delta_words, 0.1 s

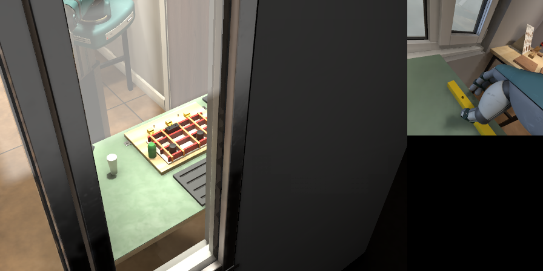R -419 1211 1047, 30 94 -15, -46 1 -89, 42, tips 15 18 124, 24 75 126, 6 75 125. Base. Camera 1257, 1 66 75, 100 -1 0

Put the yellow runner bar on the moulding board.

R left 2 down 6 away 1 tipaway 0 close 1t500500500m500500500 B500500500
